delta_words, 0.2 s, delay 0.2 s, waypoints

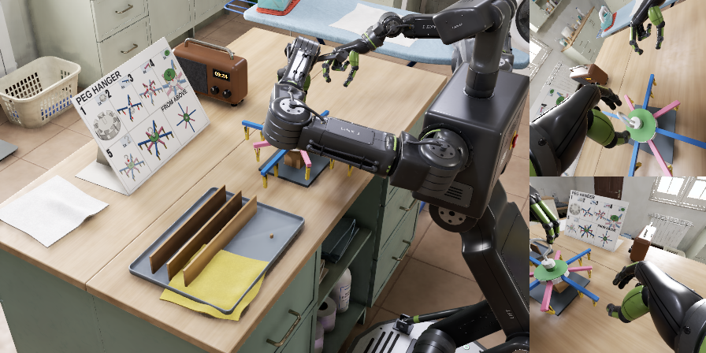R 218 990 1802, -26 86 -44, -93 -9 36, 38, tips 15 20 124, 24 73 125, 7 74 125, -9 40 66, -21 39 60. L 92 943 1603, 0 100 -1, 18 -1 -98, 52, tips 15 -13 124, 24 -81 125, 6 -81 125, -10 -40 66, -21 -39 60. Base. Camera 1162, 0 60 80, 100 0 0

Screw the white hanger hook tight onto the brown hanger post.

R right 0 tipaway 0 open 1t500499500i500500500m500500500r500500500l500500499 L away 1 tipaway 1 ccw 44 open 1t500500500i500500500m501501500r500500499l500500499 B500500500
